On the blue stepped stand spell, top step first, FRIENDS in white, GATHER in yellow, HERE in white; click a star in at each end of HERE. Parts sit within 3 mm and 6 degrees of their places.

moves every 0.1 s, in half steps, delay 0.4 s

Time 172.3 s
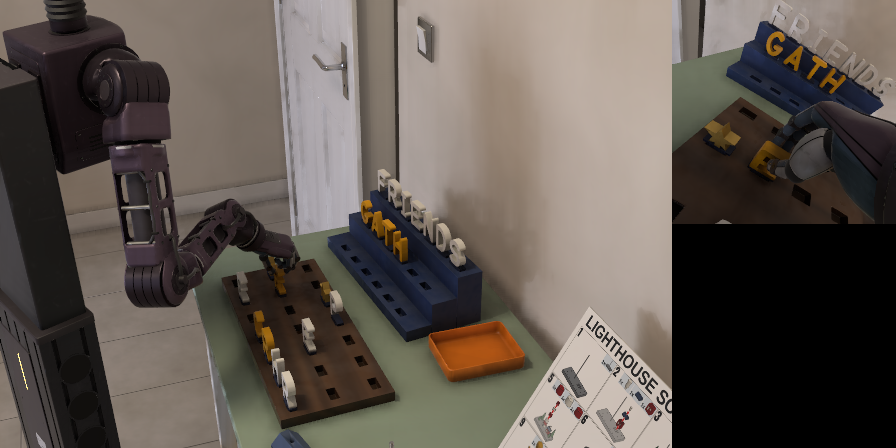C529 R458742647499598522595494532014t513526605i520552606m505553605r491533556l482532550e416696566

Rt502519493i497491496m500493496r500500497l500501498
Rt503525490i498488495m500490495l501500498
Rt503523491
R499498502r500500498l501500498
R499494502r500500498
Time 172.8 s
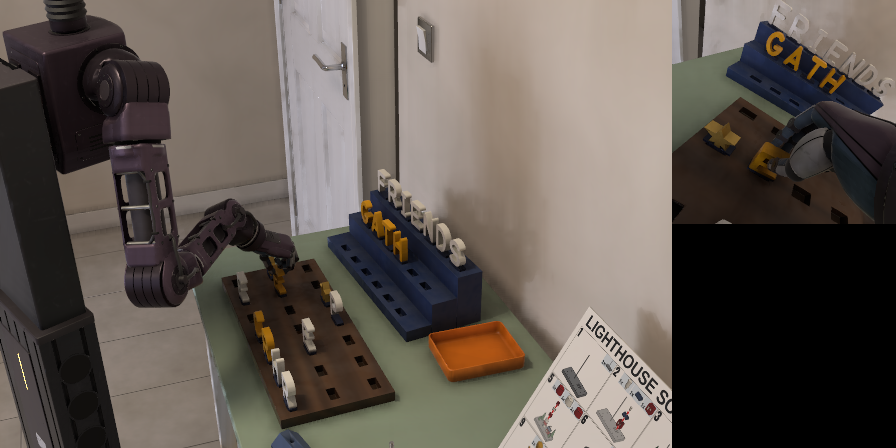C529 R458742647498598522595494532010t512527605i520549606m505550605r491534555l482532550e416696565

R499488502r500500498l500500498
R499478502r500500498l500500498
R499466502e511498497
R499454504r500500498l500501498
R499446504
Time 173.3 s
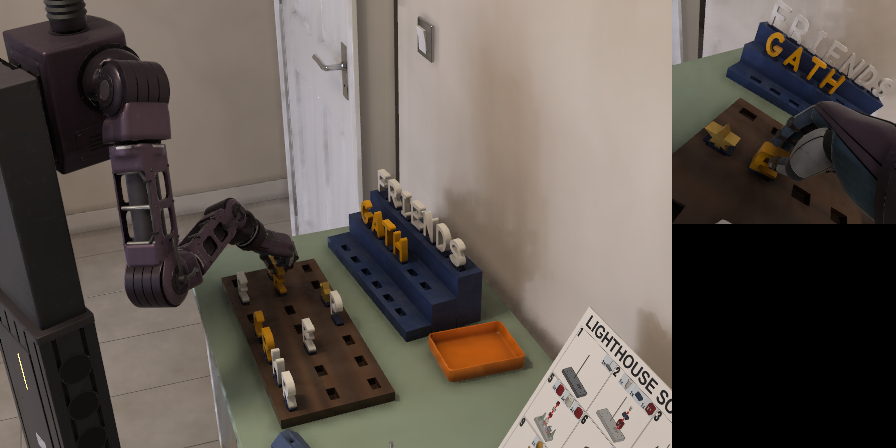C529 R458742647498598522595494532008t512528604i522548605m506550605r491533552l483533546e416696565

R501440503
R506438500t504522491m498490495r500501498l500501499
R513446500
R527460496
R542474492500498500500e546488494
